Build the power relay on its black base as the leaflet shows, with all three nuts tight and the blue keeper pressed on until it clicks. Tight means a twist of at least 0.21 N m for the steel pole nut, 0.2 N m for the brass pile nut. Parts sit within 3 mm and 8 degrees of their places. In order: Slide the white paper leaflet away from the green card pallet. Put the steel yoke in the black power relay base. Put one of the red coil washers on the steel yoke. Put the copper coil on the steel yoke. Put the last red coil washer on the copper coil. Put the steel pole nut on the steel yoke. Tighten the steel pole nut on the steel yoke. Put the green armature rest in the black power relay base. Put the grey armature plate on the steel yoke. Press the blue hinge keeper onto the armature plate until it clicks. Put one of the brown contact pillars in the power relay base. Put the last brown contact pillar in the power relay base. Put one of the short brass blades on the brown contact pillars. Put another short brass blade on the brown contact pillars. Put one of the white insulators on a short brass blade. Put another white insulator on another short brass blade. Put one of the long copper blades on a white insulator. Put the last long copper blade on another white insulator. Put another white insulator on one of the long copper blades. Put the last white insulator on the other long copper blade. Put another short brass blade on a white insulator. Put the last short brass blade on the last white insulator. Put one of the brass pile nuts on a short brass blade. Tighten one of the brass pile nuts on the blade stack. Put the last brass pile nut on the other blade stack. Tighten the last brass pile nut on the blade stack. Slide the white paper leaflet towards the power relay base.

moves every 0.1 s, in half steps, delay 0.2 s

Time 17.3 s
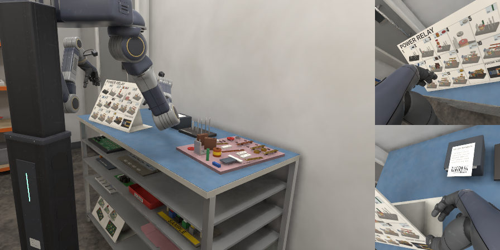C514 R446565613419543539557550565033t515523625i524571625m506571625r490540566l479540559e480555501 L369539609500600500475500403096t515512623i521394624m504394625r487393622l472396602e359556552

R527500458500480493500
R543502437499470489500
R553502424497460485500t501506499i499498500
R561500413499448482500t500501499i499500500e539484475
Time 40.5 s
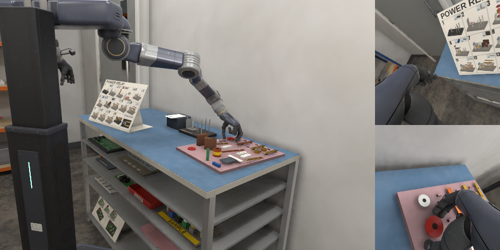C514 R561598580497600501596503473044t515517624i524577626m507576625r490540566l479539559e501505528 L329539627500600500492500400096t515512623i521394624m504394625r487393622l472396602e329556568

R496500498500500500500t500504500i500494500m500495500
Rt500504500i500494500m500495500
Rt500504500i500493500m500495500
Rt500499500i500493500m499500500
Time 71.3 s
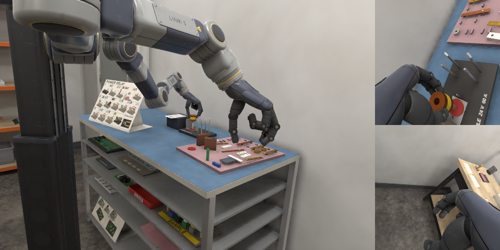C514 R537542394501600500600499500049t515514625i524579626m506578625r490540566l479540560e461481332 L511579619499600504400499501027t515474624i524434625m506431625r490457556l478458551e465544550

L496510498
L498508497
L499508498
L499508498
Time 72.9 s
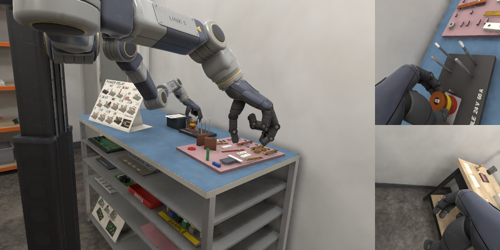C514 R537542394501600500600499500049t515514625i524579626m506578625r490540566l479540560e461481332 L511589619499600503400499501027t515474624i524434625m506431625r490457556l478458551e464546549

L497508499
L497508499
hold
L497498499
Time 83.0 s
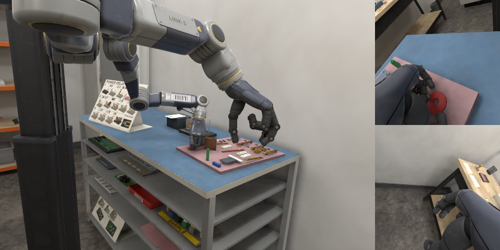C514 R537542394501600500600499500049t515514625i524579626m506578625r490540566l479540560e461481332 L507602539486599500502500600030t516484607i516422608m506456574r490459566l479461559e444548555

L498502501
L497504499
L499504498
L497498499
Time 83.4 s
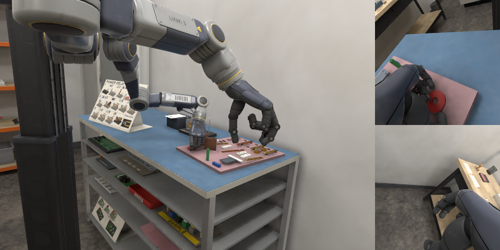C514 R537542394501600500600499500049t515514625i524579626m506578625r490540566l479540560e461481332 L507603540486599500502500600030t516484607i516422608m506456574r490459566l479461559e444548555

L497498499
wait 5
L500500500
L500502500
L498502501
hold
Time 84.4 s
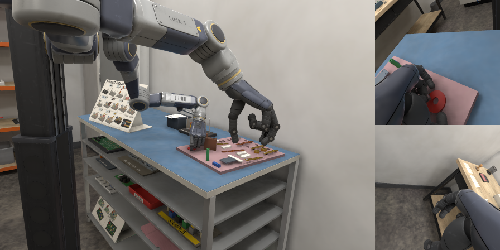C514 R537542394501600500600499500049t515514625i524579626m506578625r490540566l479540560e461481332 L508603540486599500502500600030t516484607i516422608m506456574r490459566l479461559e444548555

L497502499
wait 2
Lt500495499i501505500
hold
L497502499
Lt500497500i500505500
Li500505500
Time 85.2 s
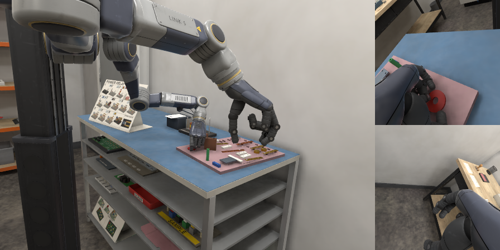C514 R537542394501600500600499500049t515514625i524579626m506578625r490540566l479540560e461481332 L507603540486599500502500600024t516480606i517426607m506456574r490459566l479461559e444548555

L497502499t500498500i500505500
Lt500502500i500501500
Lt500498500i500503499m500500499r500500499l500500499
L498502501t501495499i501505498m500500497r500500497l500500497
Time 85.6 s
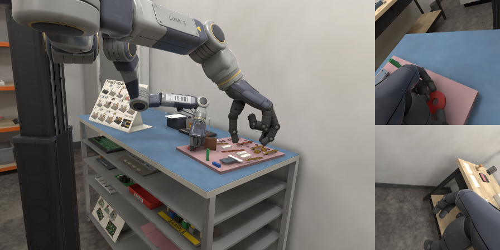C514 R537542394501600500600499500049t515514625i524579626m506578625r490540566l479540560e461481332 L507604539486599500502500600021t516479606i517430607m506456574r490459566l479461559e444548555

Lt500493499i501506498l501500497
Lt500493498i501508497m500500497r500500497
Lt500492498m500500497r500500497l501499498
Lm500500497l501500498
Lm500500497r500500497l500500498
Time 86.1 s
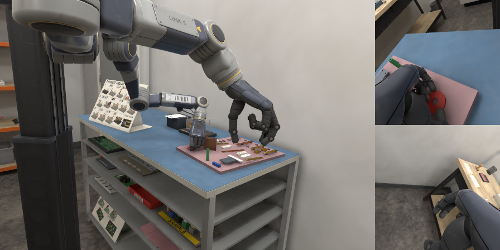C514 R537542394501600500600499500049t515514625i524579626m506578625r490540566l479540560e461481332 L507603540486599501502500600020t517478606i517430607m506456571r490460563l479461557e444548555

Lm500500497r500500497l500500498
hold
Lm500500497r500499497l500499498
L498492501
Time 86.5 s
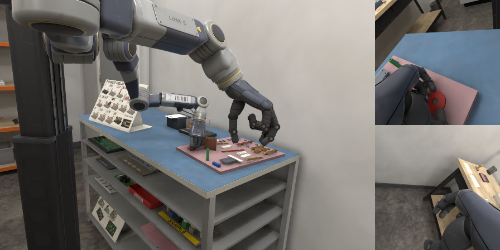C514 R537542394501600500600499500049t515514625i524579626m506578625r490540566l479540560e461481332 L507603540486599501502500600020t517478606i517430607m506456567r490460559l479460554e444548555

L497472502500498500500m500500497l500499498
L491450508500490500500t501492497m500499498r499499499
L481436522499478498500
L470434543499466498500
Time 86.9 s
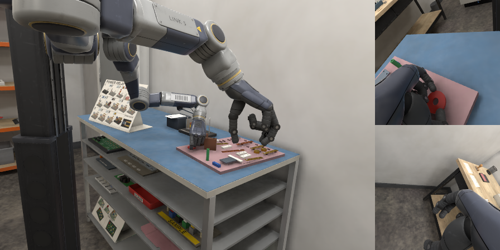C514 R538542394500600500600500500049t515514625i524579626m506578625r490540566l479540560e461481332 L507599540486599500500500600020t516478607i517430607m506456564r491459557l479459552e443547556

L460446564500460500500i501509498r500499499l500499499
L455462578501458502500e448494505
L452476585500454500500e449494502
L454484588498452501500e454496499
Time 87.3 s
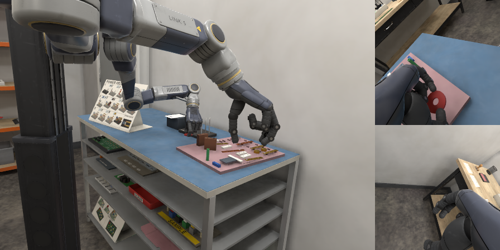C514 R537542394501600500600499500049t515514625i524579626m506578625r490540566l479540560e461481332 L500587551487599497473500596020t517478607i517430608m506455563r490458556l478459551e431547556

L460486590498450501500t500494498i501508497e464496499
L472486589501448502500t500493497e473492503
L484488591503448501500t500495498i501507497e485486510
L499488591502448499500t500496498i501506497r500499500e496484517
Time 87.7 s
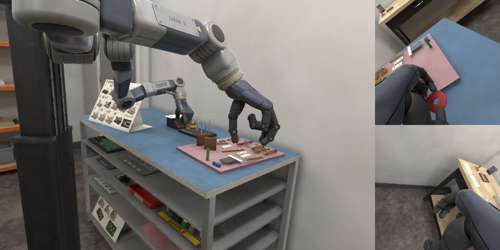C514 R537542394501600500600499500049t515514625i524579626m506578625r490540566l479540560e461481332 L492583571489599491439500580020t517478607i517430608m506455563r490457556l478458550e423546556

L512484590500450500500e507480522
L525482588501450502500t500495498i501507497e517478527
L538484585503450501500t500494498i501508497e524476527
L546488582502454499500t500493498i501509497e530474528
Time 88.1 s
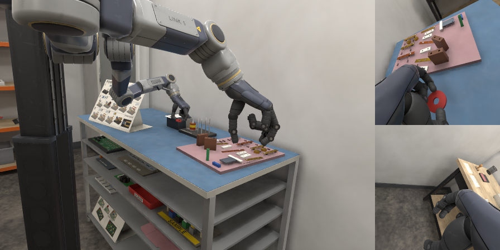C514 R537542394501600500600499500049t515514625i524579626m506578625r490540566l479540560e461481332 L493580591493599487413500550020t517478607i517430608m506455563r490457556l478458550e424542561

L549492580502456499500e537470528
L551500576502460499500t500493497e542472525
L549514569502466499500e543474520
L538528552503474501500
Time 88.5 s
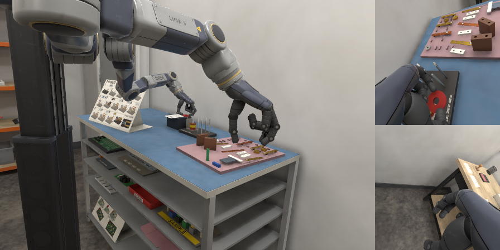C514 R537542394501600500600499500049t515514625i524579626m506578625r490540566l479540560e461481332 L503578610497599485401500516020t517478607i517430608m506455563r490457556l478458550e432535568

L521534529503486501500
L509530511
L503514501t500494498i501508497
L501502497502500499500t500497498i501505497
